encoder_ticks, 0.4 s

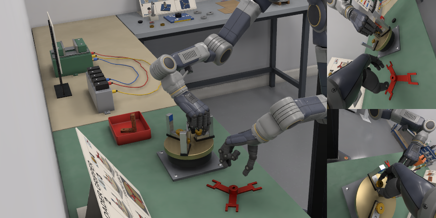R joints -17 54 -29 43 60 -95 -92, 458 109 959, 0 1 -100, -65 76 1, 9, tips 11 30 125, 19 63 126, 7 44 69, -10 41 62, -22 41 56. L joints 92 9 -56 102 49 -90 -87, 406 316 937, 26 9 -96, -58 81 -8, 46, tips 15 -16 124, 23 -77 125, 6 -77 125, -10 -41 66, -22 -39 59. Torso joints 704. Base. Camera 785 1346 1673, -15 -88 -44, -97 21 -8
1855,2661,1724,2536,2732,967,1000,9,11,30,125,19,63,126,7,44,69,-10,41,62,-22,41,56,3097,2148,1406,3211,2603,1027,1060,46,15,-16,124,23,-77,125,6,-77,125,-10,-41,66,-22,-39,59,704,0,0,2048

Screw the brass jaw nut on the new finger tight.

1855,2661,1724,2536,2732,967,1001,15,15,24,124,15,68,125,7,44,68,-10,41,62,-21,41,56,3097,2148,1406,3211,2603,1028,1060,46,15,-16,124,23,-77,125,6,-77,125,-10,-41,66,-22,-39,59,704,0,0,2048
